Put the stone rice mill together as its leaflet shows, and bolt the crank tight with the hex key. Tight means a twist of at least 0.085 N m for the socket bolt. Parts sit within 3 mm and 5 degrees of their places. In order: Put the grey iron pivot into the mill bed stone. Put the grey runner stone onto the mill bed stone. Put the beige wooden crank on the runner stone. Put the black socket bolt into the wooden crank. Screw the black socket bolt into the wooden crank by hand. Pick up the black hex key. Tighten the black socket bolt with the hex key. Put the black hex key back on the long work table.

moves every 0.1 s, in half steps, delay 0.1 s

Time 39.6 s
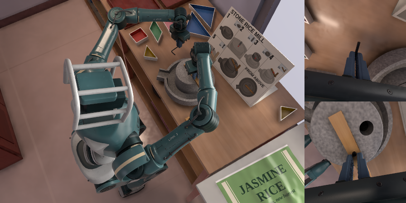C565 R538770407500600500595500530012e534713332 L522787467505599489568488428005e443733470

R493502540 L463400455450420493500
R488502534 L460396448440412501500
R489502511 L457394447432412510500
R497500480 L457390447428416518500
R508500461 L458394449427422523500e430498504
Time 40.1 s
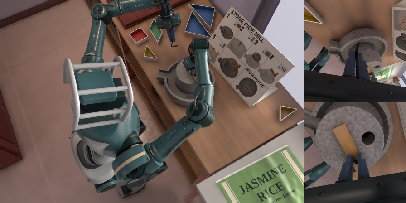C565 R536770412500600501595500530012e532714336 L511759454526582450596475509005e423731474

R513500465 L463408455434440523500e443500501
R513500490 L473430465447458520500e459500499
R504500522 L485462484470478513500e480504500
R495502539 Le493504500
R490502530
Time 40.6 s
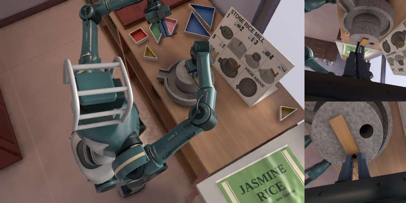C565 R537770411500600500595500530012e532715336 L504743447535565432589500546005e414732474

R489502509
R497500480
R506500462
R510500464
R506500485
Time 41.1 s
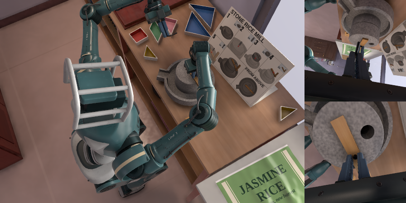C565 R538770407500600500595500530011e534714332 L505744447535565432589500546005e414732474

R504500499
hold
hold
R500474500500498500517
R500446497503492500500
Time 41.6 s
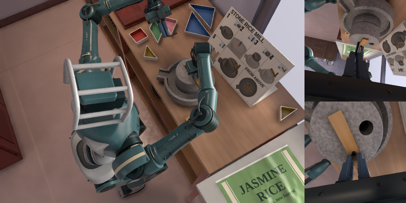C565 R538768407500600500595500530015e534713332 L505744447535565432589500546005e414732474

R498428494511472504500e496472475
R494424489520448507500 L502498496
R489422483533422507500 L513496480
R487422477541404504500 L524494459
R489422476546398497500 L534490433500498500500
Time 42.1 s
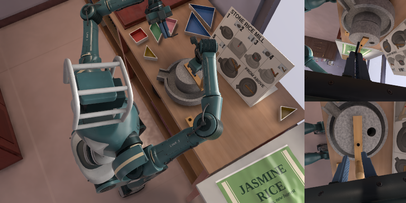C565 R536747404490597520565491575028e538710319 L507743443535565432589500546005e416731474

R487422477551398491500 L545486417e536476495
R487422477556402485500 L551484405e547470492
R489424476559406478500 L553484401e554470489
R490428477556416475500 L552484404
R491438482549432475500 L550484411499500498500
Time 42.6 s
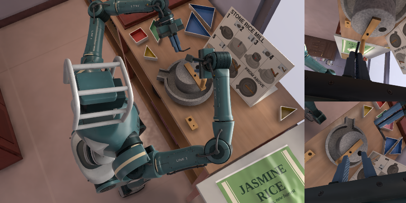C565 R533727397474582551482444581028e545717302 L520739418535565432588501547005e429724471

R494464489531460484500 L540488427
L528492448
R498500501 L513496475
hold
L500500500
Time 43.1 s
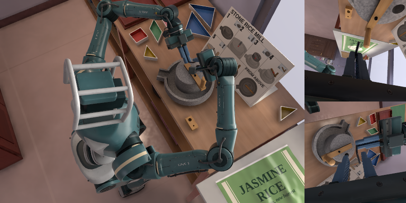C565 R532722396470576557464436568028e546719300 L526738406535564432589500546005e437720468

hold
R500502503
R493512513
R485524527
R483532531
R485536527e501506514
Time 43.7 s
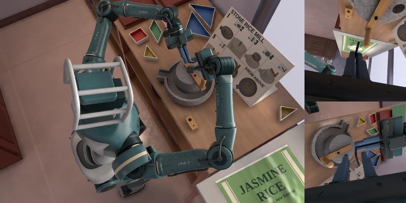C565 R530725399470577557465436568028e546721303 L526738406536564432589500547005e437720468

R487536525e501508512
R487530523e503508513
R491520515e502506509
hold
hold
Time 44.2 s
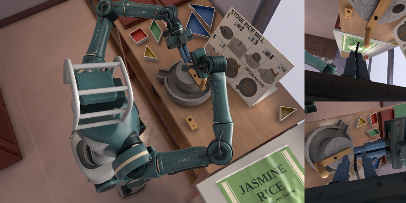C565 R527733405470577557465436568028e546722305 L526738406535564432589500546005e437720468

R500498500500498500472
hold
hold
hold
hold
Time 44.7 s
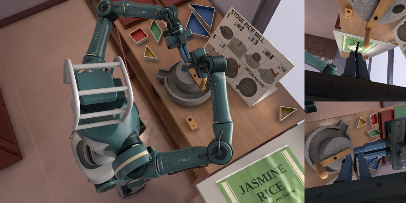C565 R527733405469577556464436568006e546722305 L526738406536564432589500547005e437720468

hold
L500500500
hold
hold
L500500500500500500521
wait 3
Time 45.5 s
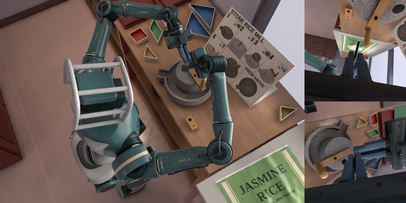C565 R527733405469577556464436568004e546722305 L526738406536564432589500547018e437720468

hold
hold
L496492508
L487480523
R500500500 L479476539500496500500
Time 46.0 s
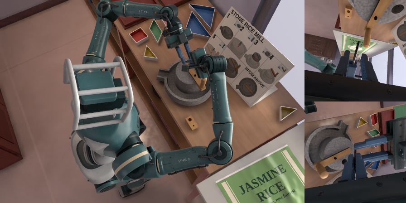C565 R527733405469577556464436568004e546722305 L525736408536564432588500547026e436720468

L475486550500488500500
R505510504491500495500 L472512559499474498500
R515526509474496482500 L472546565496460495500
R525542516454490470500 L474560561494458495500
R536554520440488461500 L479550549494466495500
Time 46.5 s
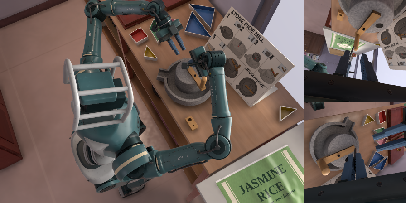C565 R530738407477589540455454576004e543718315 L518741424554561442573500568026e417727473

R537552519438488459500 L488532530495478496500
R532542516445488464500 L495514514
R522526509462492476500 L500504503500498500500
R510512503481496489500 L500500500
R504504499
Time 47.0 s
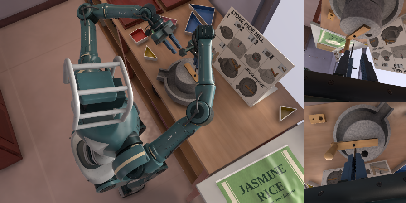C565 R537747410500600500442500582004e530713338 L517746428561559446566500575026e411730473

hold
hold
R499518498
R499534498
R500536497
R499526498
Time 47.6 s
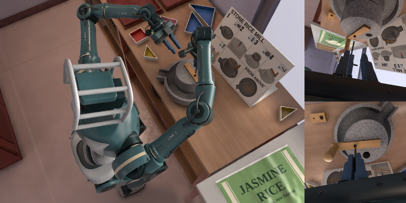C565 R537752410500600500442500582004e532715337 L517746428560559446566500575026e411730473

R499520498
R500518500500504500500
R501514502500524500500
R501514502500546500500e499494498
R501514502500558500500
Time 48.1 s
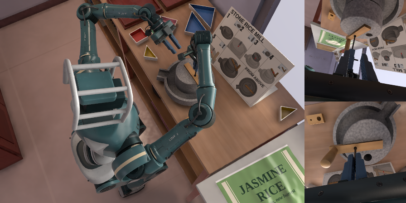C565 R537755409500600500452500588004e533716336 L516745427561559446566500575026e411730473

R501508502500560500500
R501508502500560500500
R503508500499556498500
R503508500499536498500
R501508502500516500500
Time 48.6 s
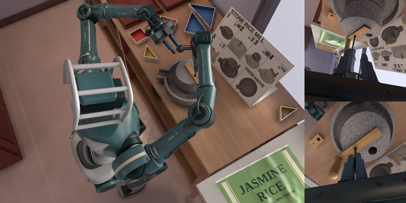C565 R537755410500600500501500600005e532714336 L517746428560559446566500575026e411730473

hold
hold
R501506502500482500500
R501500502500464500500
R500482500501472502500
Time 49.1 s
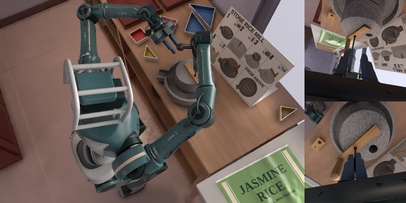C565 R537755410500600500495500600005e532715336 L517746428560559446566500575026e411730473

R499462498504488502500 L502496496500502500500
R493448498511492504500 L505480484504512502500
R488446494523486510500 L512464470505524504500e544466494
R476444488547474522500 L520450457506532505500e567458489
R464440482569464528500 L522444450506538505500e579460485
